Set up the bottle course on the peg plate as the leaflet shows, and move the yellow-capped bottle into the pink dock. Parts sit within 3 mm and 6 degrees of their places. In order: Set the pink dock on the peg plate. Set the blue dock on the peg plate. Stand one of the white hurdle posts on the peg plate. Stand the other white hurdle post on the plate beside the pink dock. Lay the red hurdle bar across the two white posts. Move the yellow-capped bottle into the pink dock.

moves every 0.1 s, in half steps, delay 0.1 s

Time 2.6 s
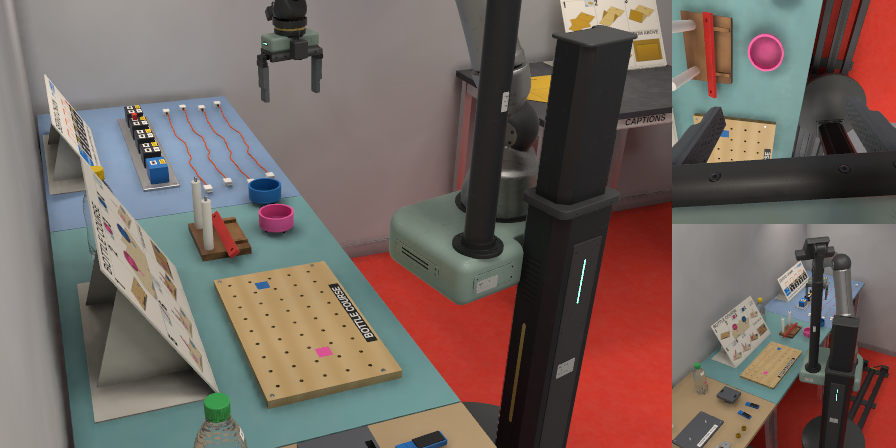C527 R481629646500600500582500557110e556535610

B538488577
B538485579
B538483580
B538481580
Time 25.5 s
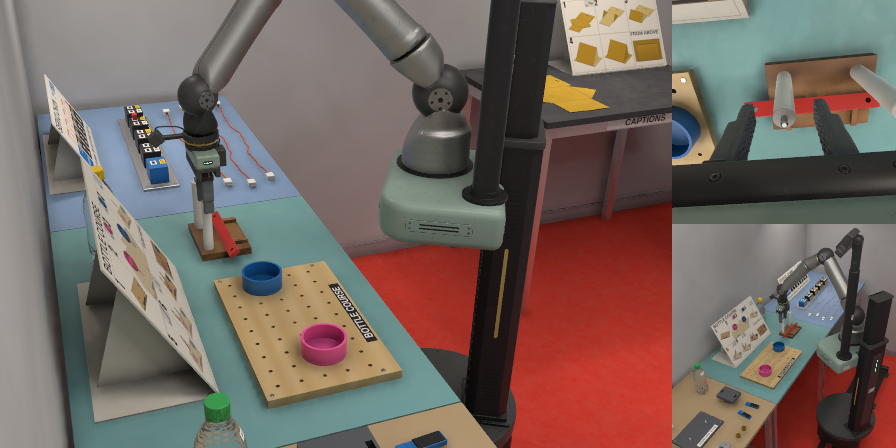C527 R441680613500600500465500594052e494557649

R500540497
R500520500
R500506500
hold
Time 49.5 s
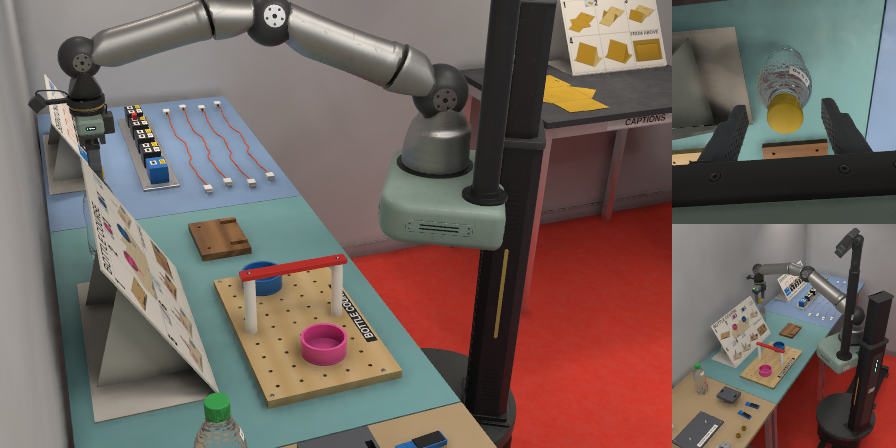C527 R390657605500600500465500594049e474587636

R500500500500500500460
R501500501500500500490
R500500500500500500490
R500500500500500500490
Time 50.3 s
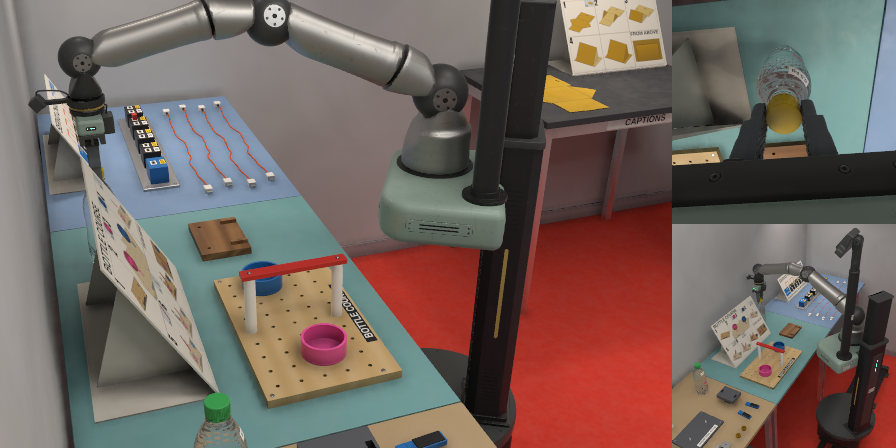C527 R390657605500600500465500594030e474587636

R501478501
R503454503
R511422509
R522404516
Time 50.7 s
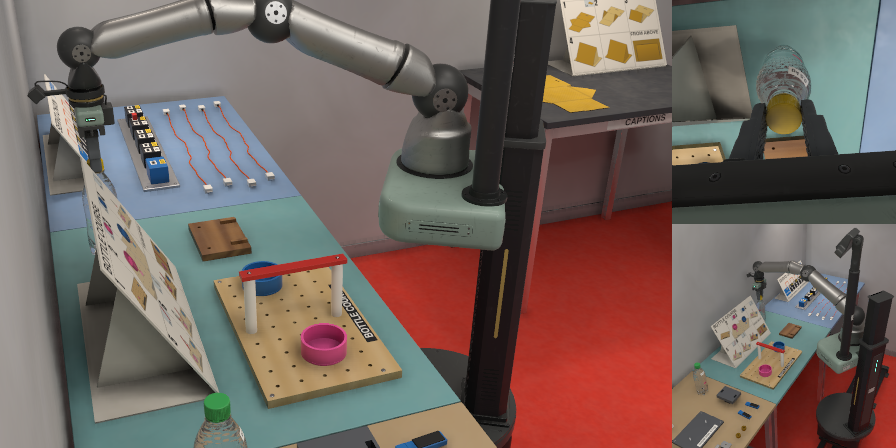C527 R391649606500600500465500594030e476583637

R531394523
R538396528
R544400528
R550402520
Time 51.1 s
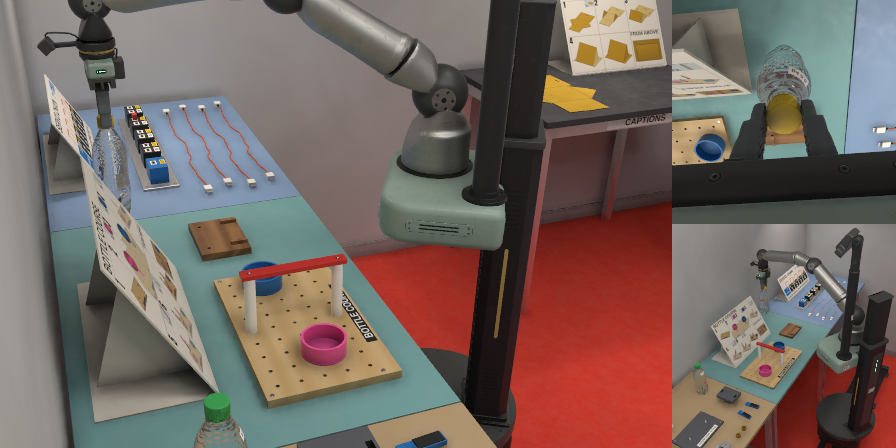C527 R399626611499600500465500594030e485569641

R562412504
R576424486e561432515
R585442470
R590458457
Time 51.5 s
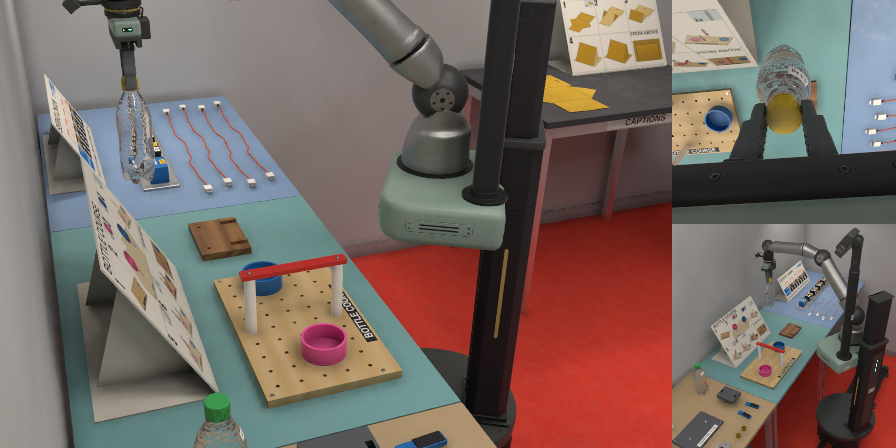C527 R415610609499600500465500594030e499554644

R593472448
R591480443
R590488439
R590492436
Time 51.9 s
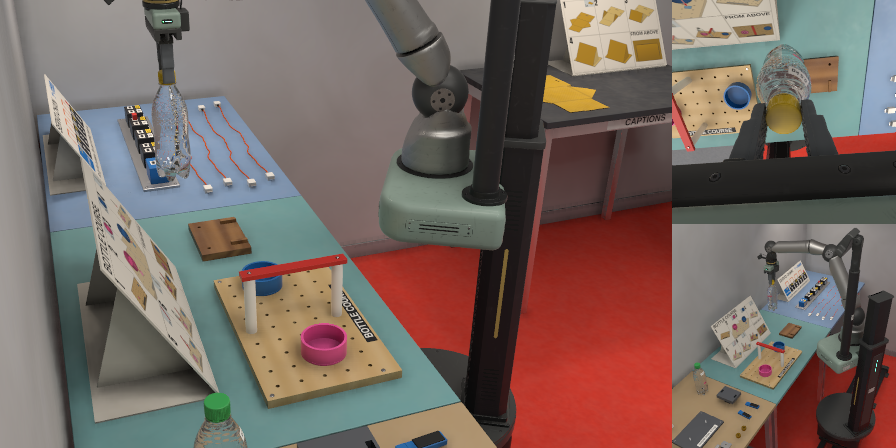C527 R435606597499600500465500594030e514543642

R589494438
R589496438
R589498435
R589496435
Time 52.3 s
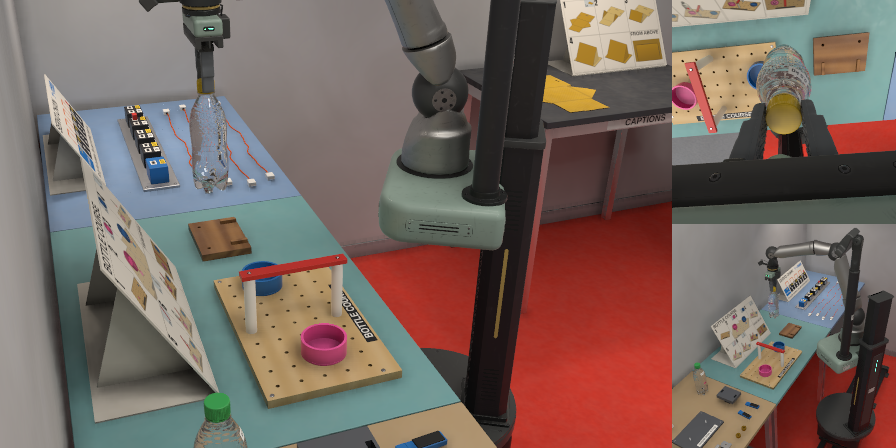C527 R455606583500600500465500594030e525538639

R588496436
R588496436
R588496436
R588496436
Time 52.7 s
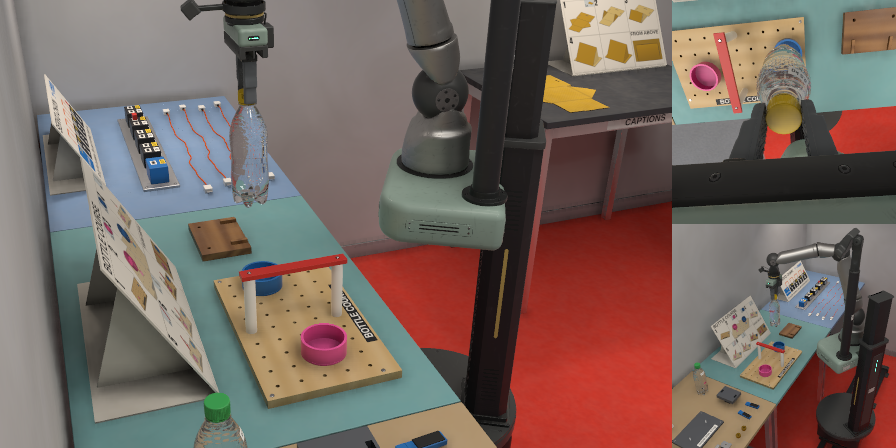C527 R474606569500600500465500594030e534535636

R589498435
R589500435
R585502433
R579508430
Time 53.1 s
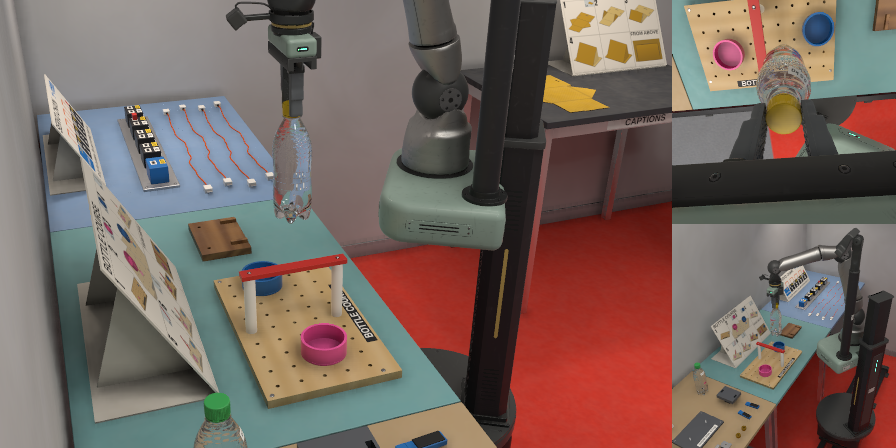C527 R494607555500600500465500594030e538534633

R571522424
R560534420
R535552421e450528446
R510566424
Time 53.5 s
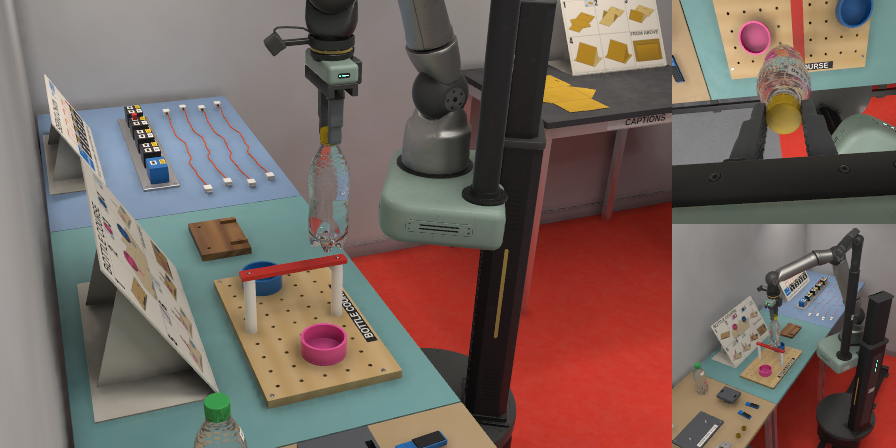C527 R507615538500600500465500594030e531538623

R490578434
R484582445
R484578461
R487570477
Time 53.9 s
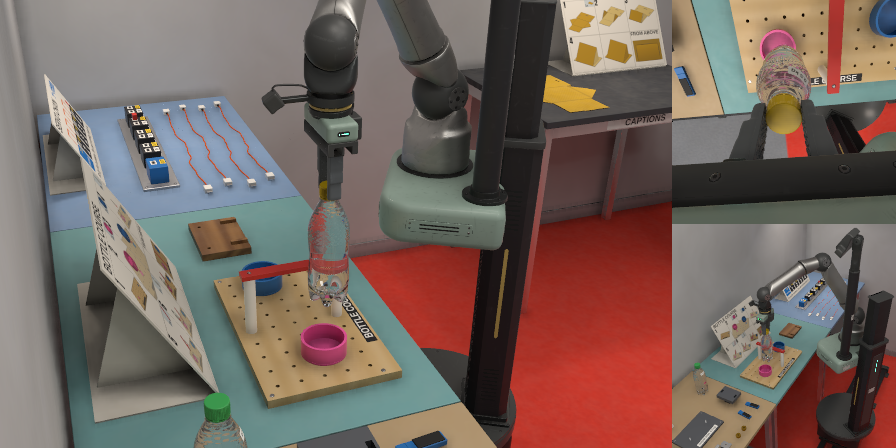C527 R504633525500600500465500594030e521547610

R494558490
R497546497
R499524501
hold
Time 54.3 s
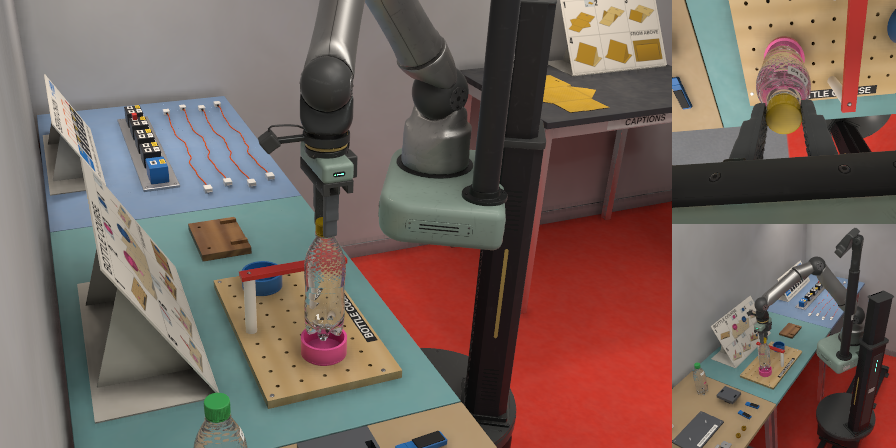C527 R503644524500600500465500594030e518551607

hold
R500496500
hold
R500498500
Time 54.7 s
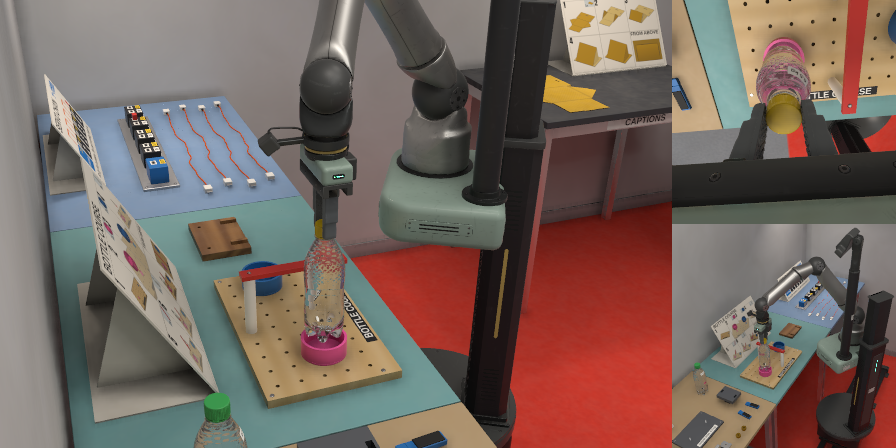C527 R503643524500600500465500594030e518551607

R501504501
R501512501
R501520501
R500526500
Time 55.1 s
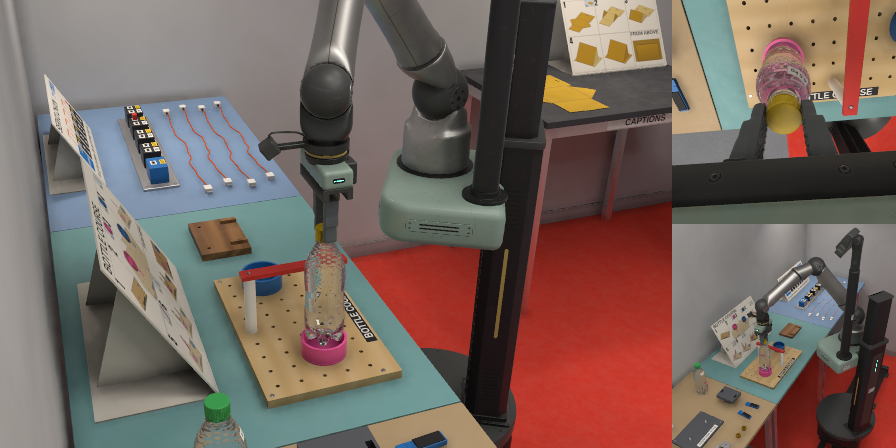C527 R503647524500600500465500594030e517552606

R500528500
R500526500
R499516501
hold
